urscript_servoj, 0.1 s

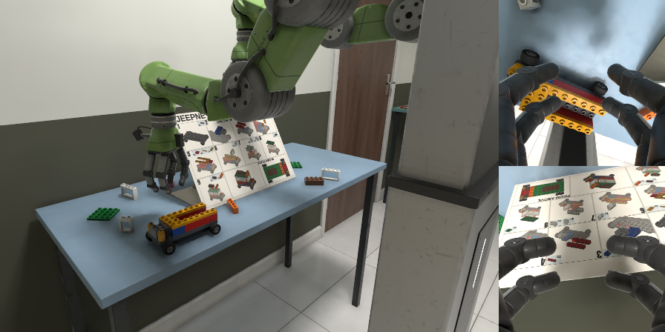R joints -8 -7 81 39 59 -147 -15, 525 -132 324, 0 0 -100, 12 99 0, 41, tips 18 -28 130, 18 28 130, -18 29 130, -18 -29 130. L joints 2 -12 35 74 139 120 -108, 452 209 116, 0 0 -100, 42 -91 0, 44, tips 19 31 147, 18 -29 146, -18 -29 146, -18 29 146. Torso joints 837. Base. Camera -237 587 413, 69 -66 -31, -69 -72 0
servoj([-0.1479, -0.1195, 1.4077, 0.6724, 1.0336, -2.5637, -0.2680]) # right
rq_move(173) # right
set_thumb([0.018, -0.028, 0.130]) # right
set_index([0.018, 0.028, 0.130]) # right
set_middle([-0.018, 0.029, 0.130]) # right
set_ring([-0.018, -0.029, 0.130]) # right
servoj([0.0318, -0.2077, 0.6028, 1.2970, 2.4314, 2.0880, -1.8815]) # left
rq_move(166) # left
set_thumb([0.019, 0.031, 0.147]) # left
set_index([0.018, -0.029, 0.146]) # left
set_middle([-0.018, -0.029, 0.146]) # left
set_ring([-0.018, 0.029, 0.146]) # left
set_torso([0.837])
set_base([0.000, 0.000, 0.0000])

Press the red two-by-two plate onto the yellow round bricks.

set_ring([-0.018, -0.029, 0.131]) # right
servoj([0.0298, -0.1815, 0.6103, 1.2595, 2.4337, 2.0837, -2.0079]) # left
rq_move(178) # left
set_thumb([0.019, 0.030, 0.147]) # left
set_index([0.018, -0.029, 0.147]) # left
set_middle([-0.018, -0.030, 0.146]) # left
set_ring([-0.018, 0.029, 0.147]) # left
